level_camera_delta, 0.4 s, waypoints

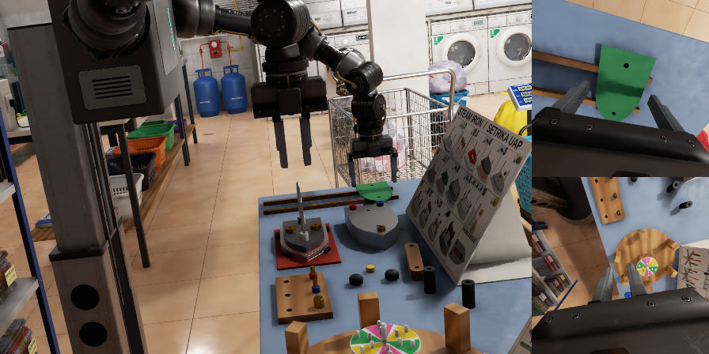R 15 252 944, -1 100 -1, 100 1 1, 25. L 238 536 1676, 0 100 0, 100 0 2, 103. Base. Camera 582, -3 28 96, 99 12 0

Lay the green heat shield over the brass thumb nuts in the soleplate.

R501500500501500500500 L501524500500501499500 B500500500
